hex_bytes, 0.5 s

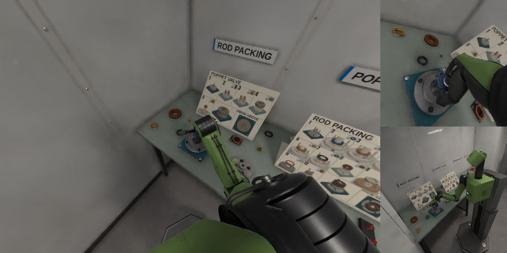R 34 545 413, -1 100 0, -5 0 100, 27, tips 15 19 107, 17 77 108, 6 45 63, -10 43 55. Base. Head -26 49. Camera 641, 0 75 66, 100 0 0

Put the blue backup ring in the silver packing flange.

803803824800800800E067FA7118597E28EB85D800800800800800800800800800800800
